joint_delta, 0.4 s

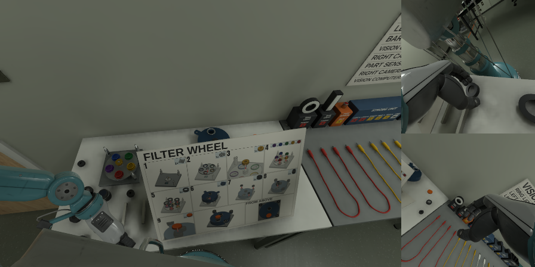R joints 41 56 5 99 70 -98 -12, 471 -438 343, 0 0 -100, 92 39 0, 34, tips 15 22 124, 24 71 125, 6 71 125. L joints 64 75 -119 122 95 -34 -87, 166 260 15, -1 0 -100, 41 91 0, 44, tips 15 -17 124, 24 -76 126, 6 -77 125. Torso joints 371. Base. Head 10 52. Camera 121 13 620, 60 11 -79, 18 -98 0

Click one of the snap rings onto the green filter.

R500500500500500500500499t500500500i500500500m500501501 L500502500500502500497494t500495500i500506500m500505500
